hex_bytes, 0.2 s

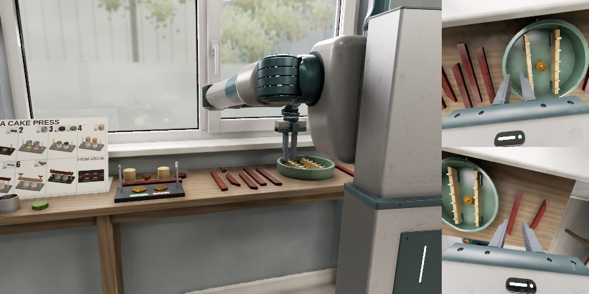R 577 264 1329, 0 100 0, 96 0 28, 39. L 300 325 1275, 0 100 1, 96 0 28, 24. Base. Camera 401, 0 21 98, 100 0 0

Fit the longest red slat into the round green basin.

8017FC7FF800800800B1D8055668077F6811850C7C800800800
